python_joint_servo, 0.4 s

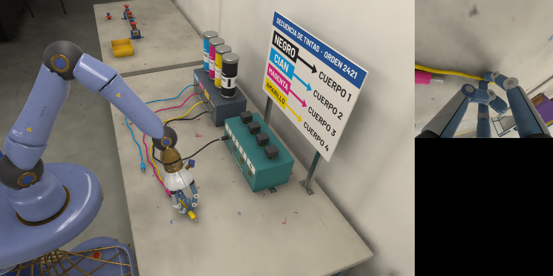R joints -24 33 -38 117 -7 26 73, 493 -153 877, 12 -41 -91, 25 -87 42, 16, tips 0 28 101, 9 3 148, -9 4 148. Torso joints 505. Camera 376 -669 1673, 25 69 -68, 94 -33 1
arm.servo_j([-0.416, 0.578, -0.660, 2.037, -0.128, 0.452, 1.272])
arm.gripper.move(0.016)
arm.move_thumb(0.000, 0.028, 0.101)
arm.move_index(0.009, 0.003, 0.148)
arm.move_middle(-0.009, 0.004, 0.148)
torso.move(0.505)

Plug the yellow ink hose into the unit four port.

arm.servo_j([-0.436, 0.529, -0.681, 2.007, -0.142, 0.527, 1.264])
arm.gripper.move(0.001)
arm.move_index(-0.007, 0.002, 0.140)
arm.move_middle(0.005, 0.000, 0.141)
